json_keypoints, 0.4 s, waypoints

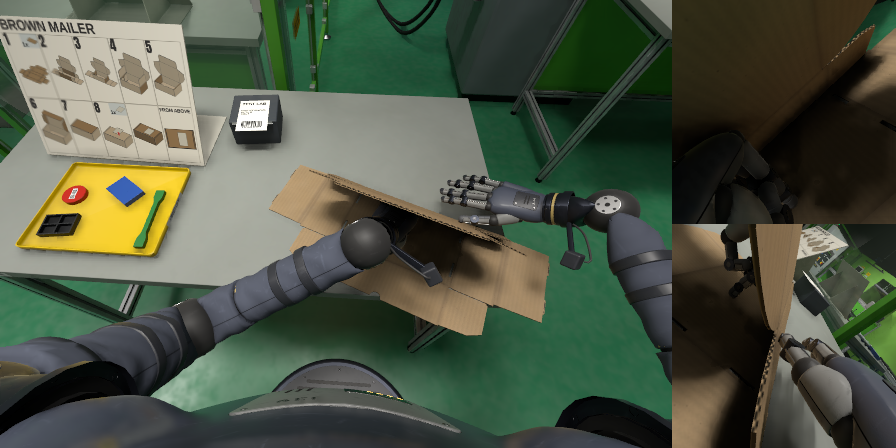R 496 -289 809, 26 21 -94, 35 89 29, 31, tips 59 101 76, 27 143 97, 4 150 106, -17 145 97, -40 123 85. L 429 -107 815, 13 -9 -99, -84 51 -16, 0, tips 21 -44 80, 17 -49 125, 6 -44 74, -10 -40 66, -22 -39 60. Camera 116 6 1374, 53 3 -85, 6 -100 0
{"right": {"points": [465.2, -313.9, 922.0, 487.3, -311.8, 801.4, 505.0, -266.4, 816.2], "thumb": [59.1, 100.7, 75.7], "index": [26.6, 143.4, 96.7], "middle": [4.3, 149.9, 106.5], "ring": [-17.3, 145.3, 97.2], "little": [-39.8, 122.6, 85.3]}, "left": {"points": [412.7, -96.6, 933.8, 420.4, -101.9, 813.8, 437.3, -112.1, 817.0], "thumb": [21.1, -44.0, 80.2], "index": [17.0, -49.0, 124.9], "middle": [6.1, -43.6, 74.3], "ring": [-9.9, -39.9, 66.3], "little": [-22.1, -39.0, 60.0]}}

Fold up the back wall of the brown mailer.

{"right": {"points": [494.3, -328.9, 922.6, 520.2, -321.7, 802.6, 537.0, -274.8, 820.8], "thumb": [64.9, 99.0, 74.8], "index": [26.6, 143.7, 96.0], "middle": [4.3, 153.1, 102.2], "ring": [-17.6, 145.5, 97.0], "little": [-39.9, 122.7, 85.2]}, "left": {"points": [416.6, -98.3, 921.9, 422.5, -101.8, 801.7, 439.5, -112.0, 804.5], "thumb": [21.6, -44.3, 80.3], "index": [14.2, -62.8, 127.5], "middle": [6.0, -43.6, 74.0], "ring": [-9.9, -39.9, 66.2], "little": [-22.5, -38.7, 60.7]}}
